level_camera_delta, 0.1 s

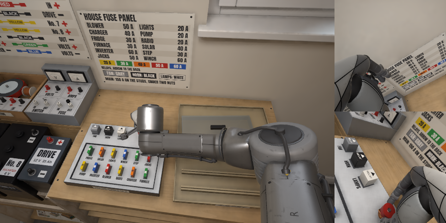R -122 650 448, 0 100 0, -42 0 91, 13, tips 15 30 134, 16 73 135, 7 46 80, -11 44 71. L -247 92 437, 0 100 0, -2 0 -100, 104, tips 9 10 133, 25 -112 135, 7 -113 135, -11 -113 131. Base. Camera 711, -2 76 65, 100 3 0

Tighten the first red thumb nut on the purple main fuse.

R500500500500500500496t500503500i499500500m500500500r500500499 L500500500 B500500500
